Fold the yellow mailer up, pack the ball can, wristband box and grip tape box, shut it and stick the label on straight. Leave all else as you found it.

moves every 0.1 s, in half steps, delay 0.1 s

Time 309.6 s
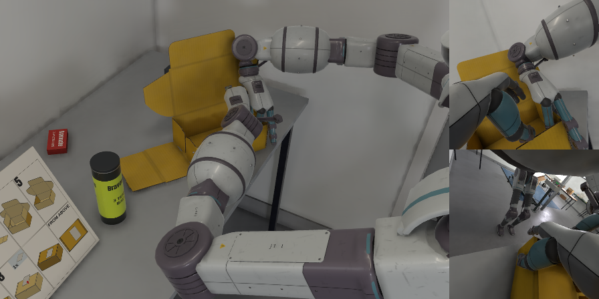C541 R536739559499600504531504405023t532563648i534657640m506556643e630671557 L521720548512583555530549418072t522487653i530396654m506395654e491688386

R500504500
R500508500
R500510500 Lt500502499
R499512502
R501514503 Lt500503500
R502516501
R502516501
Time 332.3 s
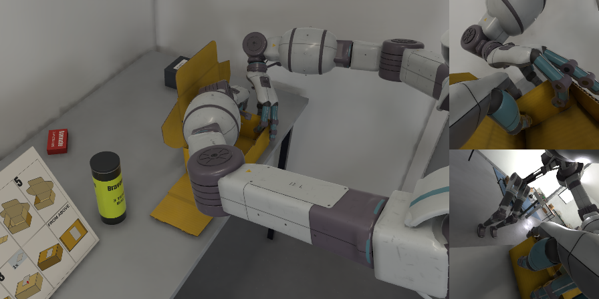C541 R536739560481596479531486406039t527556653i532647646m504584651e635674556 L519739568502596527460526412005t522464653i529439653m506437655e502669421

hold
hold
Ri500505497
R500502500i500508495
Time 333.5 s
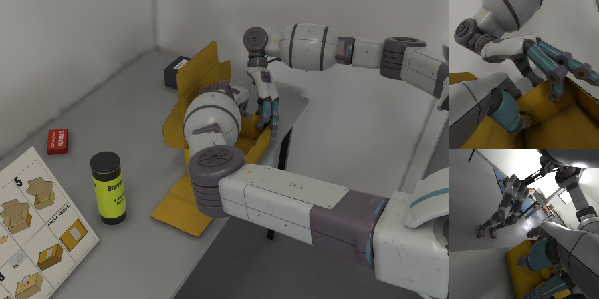C541 R536735560481596479531485406040t527556653i532648645m504584651e635673557 L519739568502596527460526412005t521463653i529439653m506437655e502670421

hold
R501494498501508498500t494496500i498482509m502504504
R499486497499518496500i498477510m502501504
R499484497498520495500
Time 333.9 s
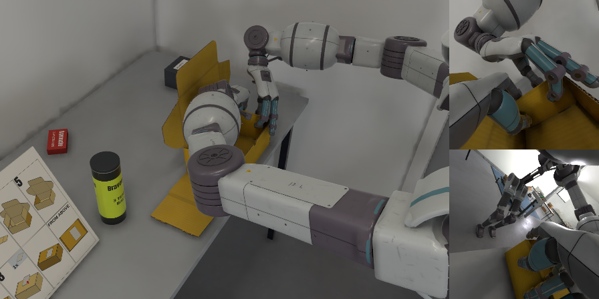C541 R536734560481596480527486405038t525554653i531639650m505587653e636672557 L519739568502596527460526412005t521463653i529439653m506437655e502669421

R498484495498520495500i499491503m500496500
R497482497499522496500i498498501m500494500
R496482499499522496500
R496484501498522495500m500495500
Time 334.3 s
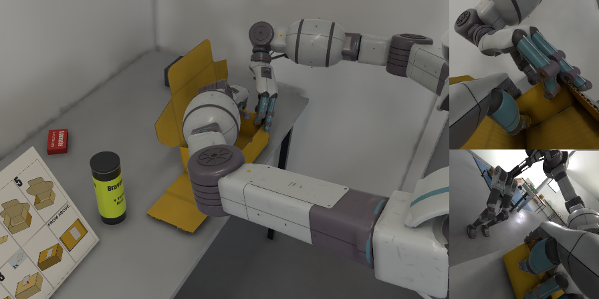C541 R536730559482597482512484402035t522550654i531629654m506582655e640671558 L518739568502596527460526412005t520463653i529439653m506436655e502669421

R496484501498522495500m500495500 Lt504486497i500508497m501508495
R496482499499522496500i499500500m500495500
R499482497499522496500m500495500
R498482499498522495500t500501500i499499501m500499500
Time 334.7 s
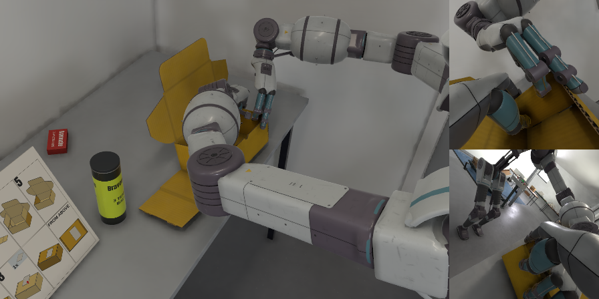C541 R536727558484597484496483401031t521551653i531629654m506577655e644669558 L518739568502596527460526412005t519463653i530439653m506435655e502669421

R497482501498522495500t502515495i498489503m500495497
R497482501498522495500t504528488i498479505m500491495
R497484501498522495500t505536481i497471505m501487493 Lt506487497m500510495
R497486501499522496500t504531483m501486493
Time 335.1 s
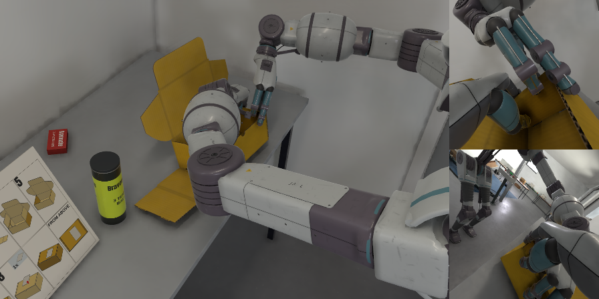C541 R536723558486598485481482403021t523559651i533625655m505577655e648667559 L519738568502596527460526412005t519462653i530439653m507434656e502669422

R499490502499520496500t502527485m502482492 Lt507487497m500512494
R499494502499514497500t500520489i496482502m502478490
hold
Rt499521489 Lt508487497i500506497m501511494
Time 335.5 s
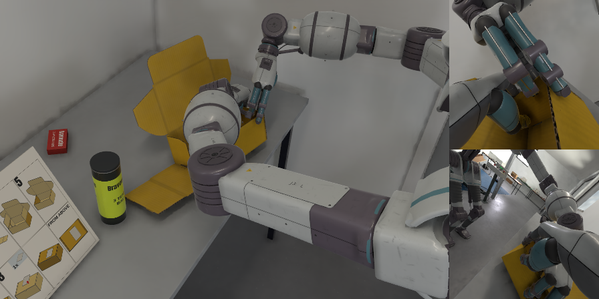C541 R535722557487598485471482406013t525565649i534618657m505579656e650666559 L519738568502596527460526412005t518462652i530440653m506433656e503669422

hold
Lt509487497m501513493
hold
R502500505502504501500
R507504505505500504500t498520489i494484502
R509508503508496507500
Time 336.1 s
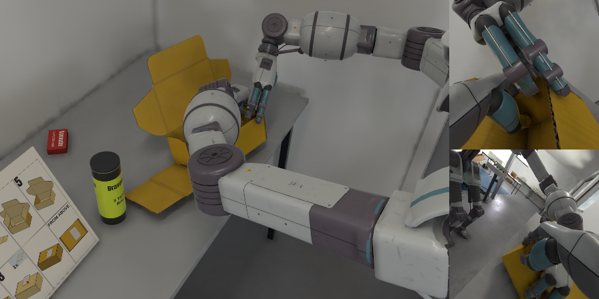C541 R535722557487598486472482406013t525565649i534617657m505579656e651666559 L519738568502596527460526412006t519462652i530440653m506433656e503669422

R511510504507494509500 Lt510487497
R511512506507494509500t498519490i495484502m502478489
R510512508507494509500
R511514506507494509500
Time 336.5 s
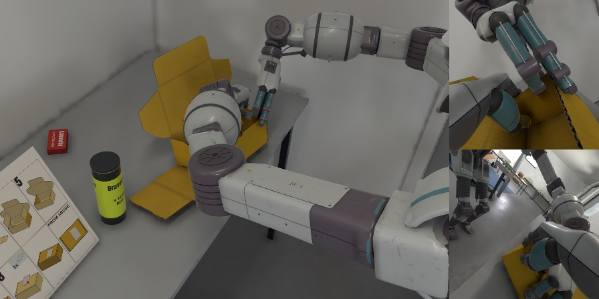C541 R537724557481598489479485403013t525565649i534618657m505579656e653665559 L520739569502596528460526412005t520462653i530439653m506433656e503669422

R512514507507496509500t497518490
R512514507508496507500
R512514509507494509500
R512514507507494509500t496517491i495485502m501477489
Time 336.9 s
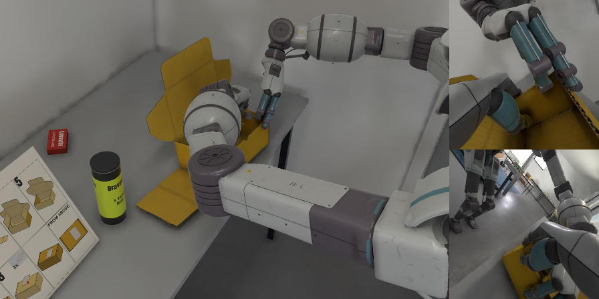C541 R539726558476597492487489402013t525565649i534618657m506579656e656665558 L519739569502596528460526412006t521463653i530439653m506434655e503670422

R512514507507494509500
R512514507507494509500
R509510505
hold
